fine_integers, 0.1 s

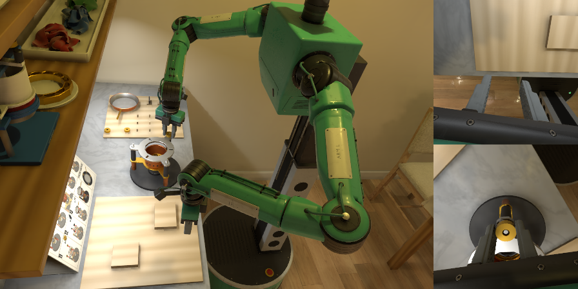R 481 -72 157, 0 -1 -100, -88 47 0, 28. L 445 409 201, 0 0 -100, -17 -99 0, 42. Base. Camera 562 965 1015, -21 -73 -65, -98 15 14
48105,-7205,15665,16148,-26889,73,2765,44495,40853,20105,-31262,2650,10,4183,0,0,0

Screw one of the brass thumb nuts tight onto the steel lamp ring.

48127,-7148,15688,16151,-26889,88,2265,44515,40848,20097,-31255,2649,11,4183,2,-1,1
